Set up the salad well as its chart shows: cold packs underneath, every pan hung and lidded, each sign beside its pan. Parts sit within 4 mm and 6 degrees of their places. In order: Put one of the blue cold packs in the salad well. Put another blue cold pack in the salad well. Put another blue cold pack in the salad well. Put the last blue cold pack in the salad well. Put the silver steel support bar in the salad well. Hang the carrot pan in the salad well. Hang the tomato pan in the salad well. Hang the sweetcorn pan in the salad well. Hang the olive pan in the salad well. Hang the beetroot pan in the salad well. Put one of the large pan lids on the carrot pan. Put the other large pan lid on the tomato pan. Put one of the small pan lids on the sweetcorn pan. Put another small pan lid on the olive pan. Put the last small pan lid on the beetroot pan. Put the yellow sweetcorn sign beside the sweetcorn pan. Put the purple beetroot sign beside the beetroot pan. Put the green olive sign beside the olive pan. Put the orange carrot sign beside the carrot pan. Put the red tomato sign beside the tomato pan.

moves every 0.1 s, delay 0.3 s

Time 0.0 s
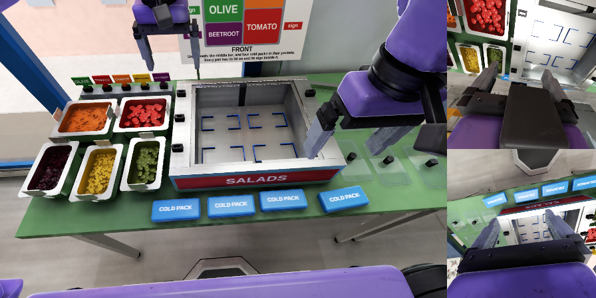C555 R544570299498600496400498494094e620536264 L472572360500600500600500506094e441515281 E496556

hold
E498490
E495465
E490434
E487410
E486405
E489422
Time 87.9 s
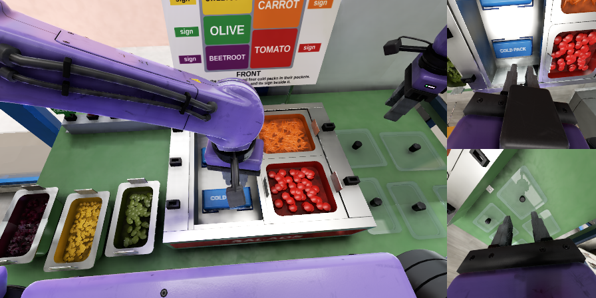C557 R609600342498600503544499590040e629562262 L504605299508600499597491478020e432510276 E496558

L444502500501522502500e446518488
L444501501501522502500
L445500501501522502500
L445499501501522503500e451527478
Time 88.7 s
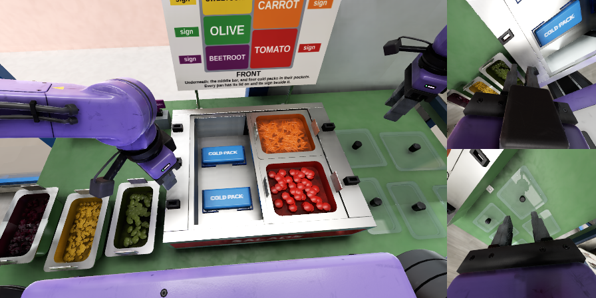C557 R609600342498600503544499590040e629562262 L466605299505600497573495431020e393522268 E496558

L445502500501522502500e462549466
L445502500501522502500e465560467
L445502500501523502500
L445502501501523502500
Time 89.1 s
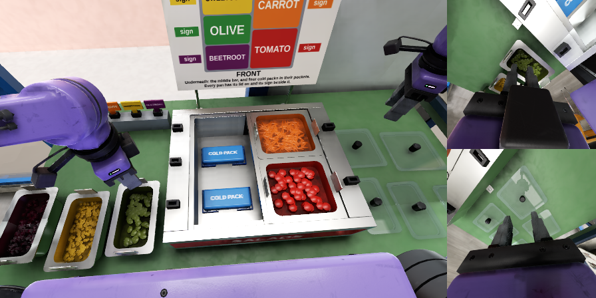C557 R609600342498600503544499590040e629562262 L448605299503600498552497414020e377535257 E496558

L444504502501522502500
L446509502501521502500
L456524501501517502500e498552473
L470539501500513502500
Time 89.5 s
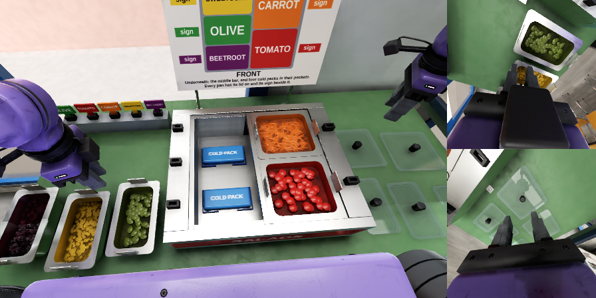C557 R609600342498600503544499590040e629562262 L429606299502600499527499404020e366557245 E496558

L484547500
L493545500
L497536500
L499526500
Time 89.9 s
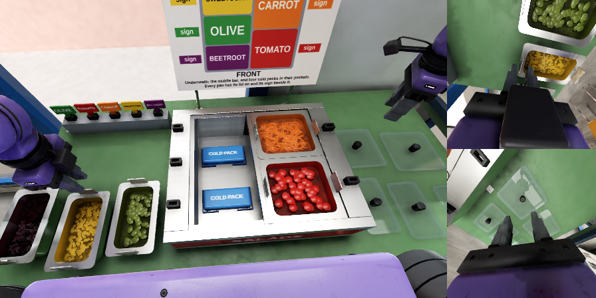C557 R609600342498600503544499590040e629562263 L415615300501600500507500400020e364576235 E496558

L499515500
hold
L500502500501500500500
hold
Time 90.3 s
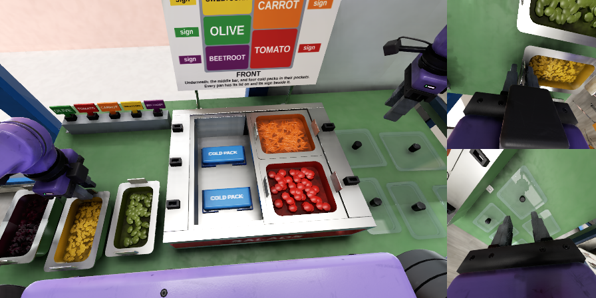C557 R609600342498600503544499590040e629562262 L414627300500600499506499400020e365580232 E496558

hold
hold
L500500499500500500480
hold
